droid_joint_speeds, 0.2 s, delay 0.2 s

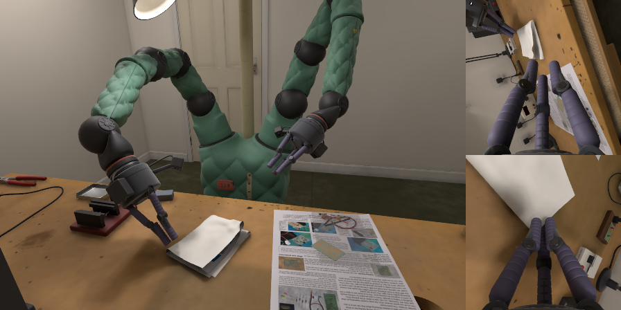R joints -5 28 52 40 26 49 4, 676 14 800, 20 64 -74, 21 71 67, 7. L joints 25 -6 17 138 -85 -35 138, 431 183 849, 65 -54 -53, -64 -2 -76, 18. Torso joints 30. Camera 1033 260 1120, -89 -28 -36, -28 96 -4

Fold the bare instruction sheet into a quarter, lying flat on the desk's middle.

[0.00, 0.07, 0.00, -0.02, 0.02, -0.04, -0.03, 0.92, 0.00, -0.01, 0.01, 0.00, 0.00, 0.00, 0.00, 0.82, 0.000]
